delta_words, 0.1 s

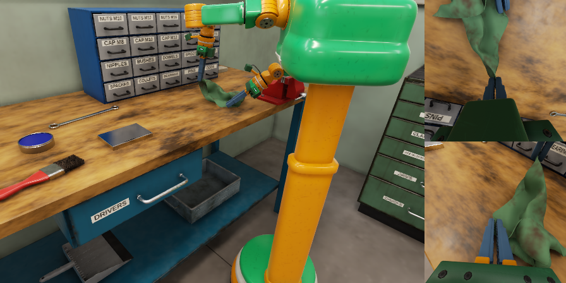R 87 397 1068, -76 65 6, 4 -5 100, 5. L -39 312 1146, -13 99 4, -34 -1 -94, 2. Camera 1293, 2 48 88, 100 -4 0

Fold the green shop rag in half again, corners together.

R down 1 away 5 cw 1 close 5 L right 0 tipaway 0 close 1
